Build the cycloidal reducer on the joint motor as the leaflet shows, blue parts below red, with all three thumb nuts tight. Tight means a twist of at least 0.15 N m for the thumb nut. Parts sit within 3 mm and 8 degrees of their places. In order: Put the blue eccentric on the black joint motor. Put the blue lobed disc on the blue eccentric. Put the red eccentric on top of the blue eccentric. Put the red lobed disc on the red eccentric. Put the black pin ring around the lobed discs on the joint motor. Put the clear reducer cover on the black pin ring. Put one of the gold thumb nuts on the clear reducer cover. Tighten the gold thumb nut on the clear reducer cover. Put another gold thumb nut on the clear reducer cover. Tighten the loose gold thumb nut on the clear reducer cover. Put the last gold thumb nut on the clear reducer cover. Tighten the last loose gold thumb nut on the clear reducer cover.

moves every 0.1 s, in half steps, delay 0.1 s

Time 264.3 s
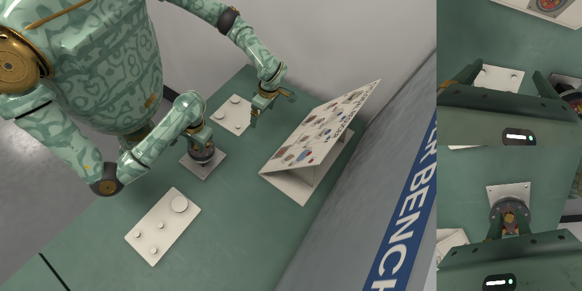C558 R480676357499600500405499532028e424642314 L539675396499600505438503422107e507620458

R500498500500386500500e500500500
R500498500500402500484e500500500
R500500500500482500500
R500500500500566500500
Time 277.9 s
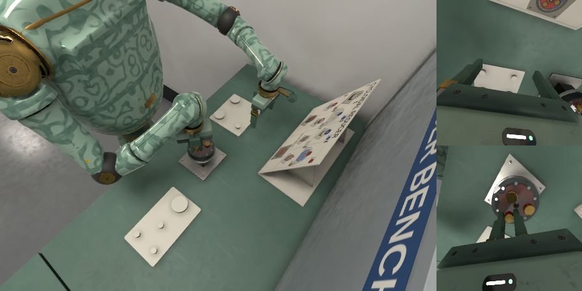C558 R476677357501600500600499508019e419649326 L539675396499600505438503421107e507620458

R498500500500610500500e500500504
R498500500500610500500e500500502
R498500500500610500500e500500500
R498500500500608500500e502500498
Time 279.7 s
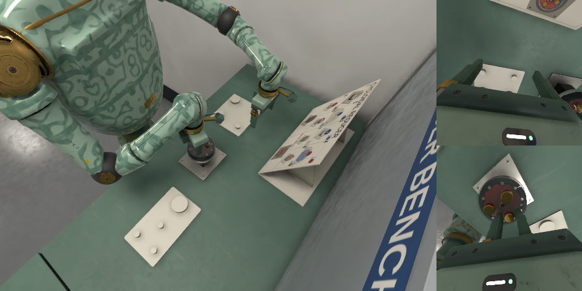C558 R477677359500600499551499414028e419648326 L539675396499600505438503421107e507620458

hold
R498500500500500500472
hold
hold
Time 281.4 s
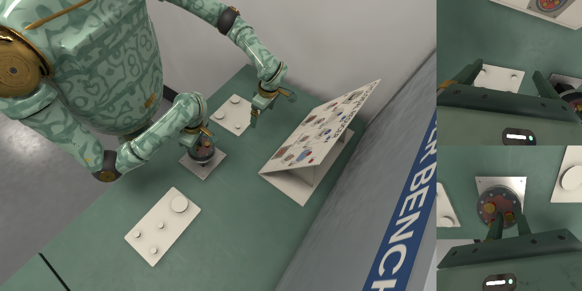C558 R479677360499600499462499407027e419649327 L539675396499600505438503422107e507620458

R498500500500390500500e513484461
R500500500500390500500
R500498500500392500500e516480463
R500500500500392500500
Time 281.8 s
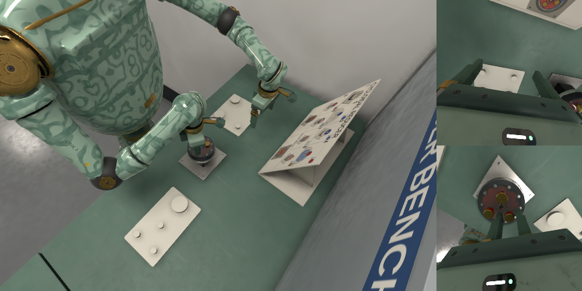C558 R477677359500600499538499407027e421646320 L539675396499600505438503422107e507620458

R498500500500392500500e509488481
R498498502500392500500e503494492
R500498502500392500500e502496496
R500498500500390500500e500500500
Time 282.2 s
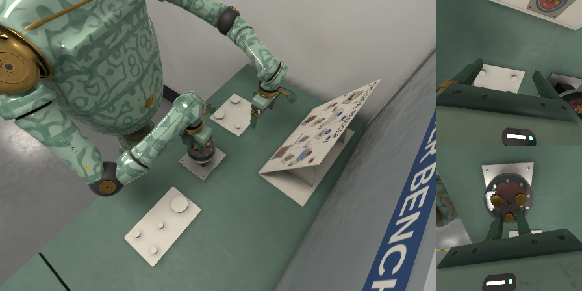C558 R476677358501600499592499462027e423643315 L539675396499600505438503422107e507620458

R498500498500392502500e498502502
R498500500500390500500e500502502
R500498500500390500500e502500498
R500498500500390500500e500500500
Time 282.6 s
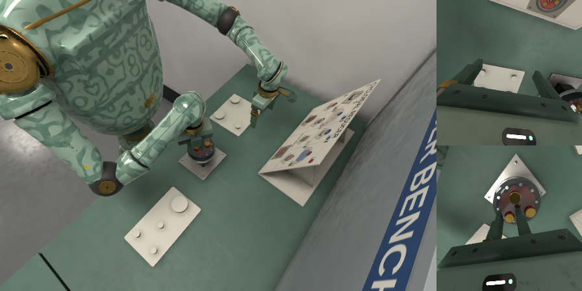C558 R477677356501600500592499539027e424643315 L539675396499600505438503422107e507620458

R500500500500402500500e498502504
R500500500500472500500e489512519
R500500500500556500503
R498500502500604500500
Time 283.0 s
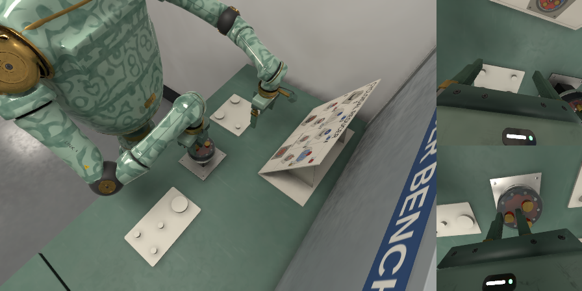C558 R478677355501600500556499583027e423644316 L539675396499600505438503421107e507620458

R498500502500614500470
R500498500498614500500
R500498500498614500511e492510524
R500500500500614498500e495504510
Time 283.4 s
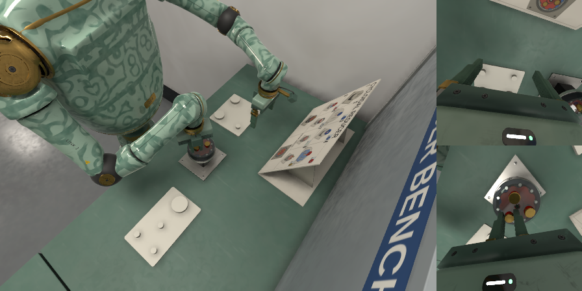C558 R476677357500600500598500519020e419648325 L539675396499600505438503421107e507620458

R500500500500614498490e498502504
R498500500500614500470e500500502
R500498500500614500511e502500498
R500498500500616500500e502500498
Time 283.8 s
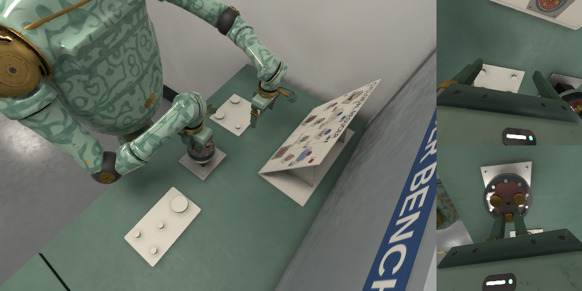C558 R476677358501600499581499441020e419649326 L538675396499600505438503422107e507620458

R498498500500614500470e500500500
R498500500500614500500e497502508
R500500502500610500500
R500500500500592500508
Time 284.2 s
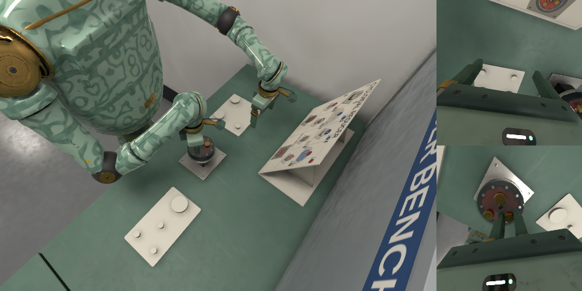C558 R478677359500600499510499401020e419649327 L539675396499600505438503421107e507620458

R500500500502568498500
R498500500500538498500
R498498502500514500500
hold
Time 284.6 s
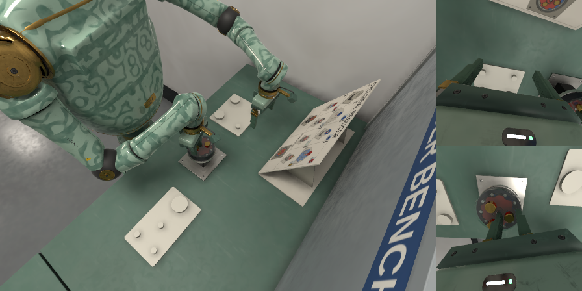C558 R479677359500600499460499408028e418650329 L539675396499600505438503422107e507620458

hold
hold
hold
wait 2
R500496500500496500500
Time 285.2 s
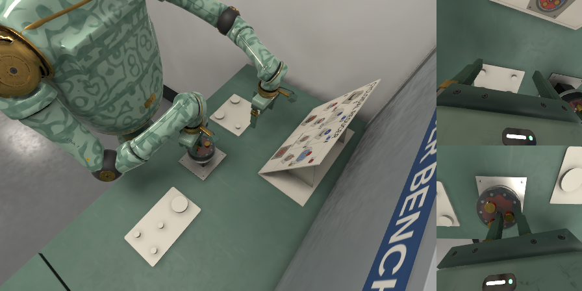C558 R479677359500600499459499409028e418649328 L539675396499600505438503422107e507620458

R498482500500472500500
R498464500500446500504
R498452498500434500500
R499448492500432500510
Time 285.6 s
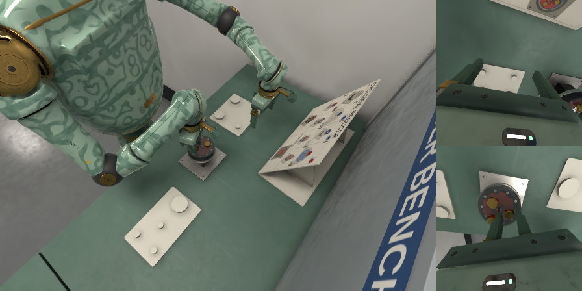C558 R478673360500600499477499403031e422646322 L538675396499600505438503422107e507620458

R496454474500430502500
R495462454500430502516e512458435
R494474439500432502500e494464435
R494484433500432502515e484472441
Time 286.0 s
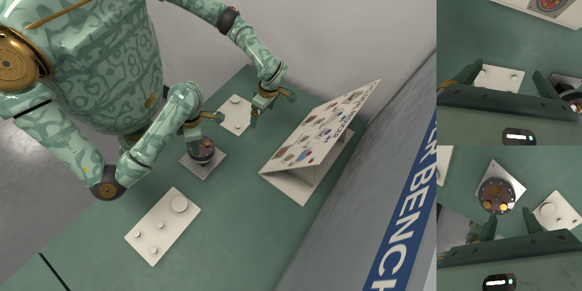C558 R477664354500600499527499404057e428637308 L539675396499600505438503422107e507620458

R494488433500432500500
R496488434500436500516
R496486434500452500500
R496486436500472500514
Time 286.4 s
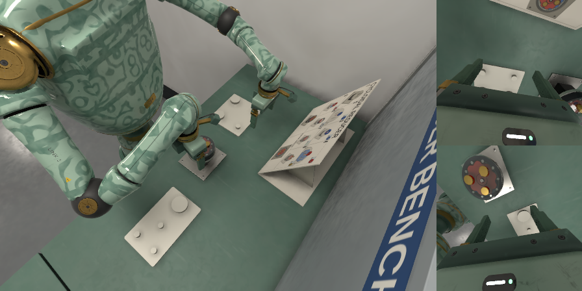C558 R475661340501600499569499428088e423632297 L539675396499600505438503421107e507620458

R494486439500488500500
R494486441498496502508
R495488452
R496490464
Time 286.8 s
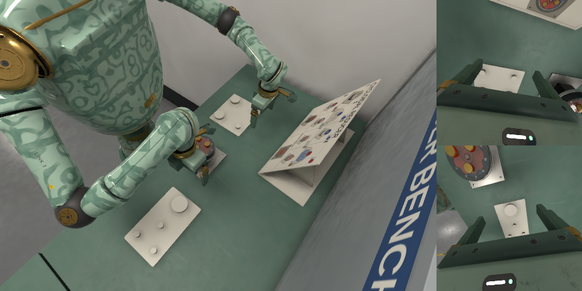C558 R474658326501600499578499438110e418630291 L539675396499600505438503421107e507620458

R497494480
R498498494
hold
hold
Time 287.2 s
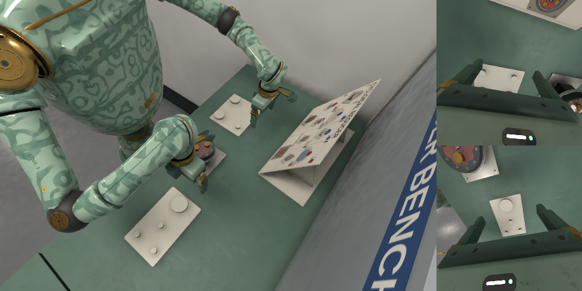C558 R473657321500600499578499438110e416629290 L538675396499600505438503421107e507620458

hold
hold
hold
hold
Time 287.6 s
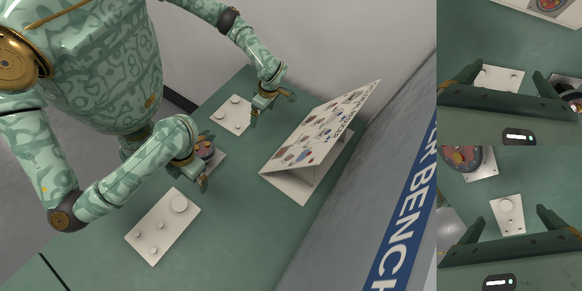C558 R473657321500600499578499438110e416629290 L539675396499600505438503422107e507620458

hold
hold
hold
hold
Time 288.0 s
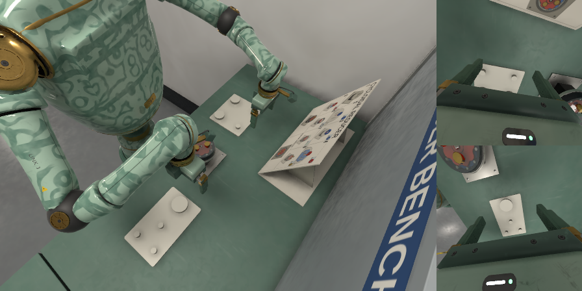C558 R473657321500600499578499438110e416629290 L539675396499600505438503422107e507620458

done
